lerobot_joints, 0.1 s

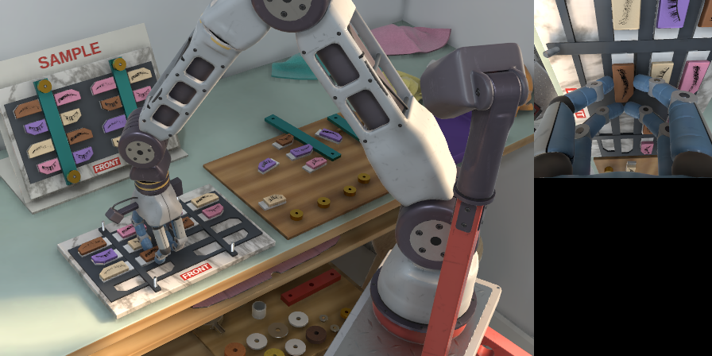R joints -12 31 118 -10 35 46, 755 76 34, -3 -11 -99, 90 -43 2, 21, tips 18 -17 146, 18 20 147, -18 9 143, -18 -7 143. Torso joints 383. Base. Camera 94 1056 1051, 34 -73 -59, -89 -46 5
{"j1.pos": -12.4, "j2.pos": 31.2, "j3.pos": 117.7, "j4.pos": -10.2, "j5.pos": 34.7, "j6.pos": 46.4, "grip.pos": 17, "thumb_x.pos": 17.7, "thumb_y.pos": -17.4, "thumb_z.pos": 146.0, "index_x.pos": 18.4, "index_y.pos": 19.8, "index_z.pos": 146.6, "middle_x.pos": -18.4, "middle_y.pos": 8.7, "middle_z.pos": 143.2, "ring_x.pos": -18.4, "ring_y.pos": -6.8, "ring_z.pos": 143.5, "t1.pos": 383.1, "forward.pos": 0.0, "left.pos": 0.0, "turn_left.pos": 0.0}

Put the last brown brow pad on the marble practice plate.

{"j1.pos": -12.6, "j2.pos": 31.3, "j3.pos": 117.8, "j4.pos": -10.5, "j5.pos": 34.5, "j6.pos": 46.9, "grip.pos": 20, "thumb_x.pos": 18.7, "thumb_y.pos": -20.4, "thumb_z.pos": 146.0, "index_x.pos": 18.4, "index_y.pos": 21.9, "index_z.pos": 146.5, "middle_x.pos": -18.4, "middle_y.pos": 10.7, "middle_z.pos": 143.2, "ring_x.pos": -18.4, "ring_y.pos": -9.4, "ring_z.pos": 143.3, "t1.pos": 383.0, "forward.pos": 0.1, "left.pos": 0.2, "turn_left.pos": 0.0}
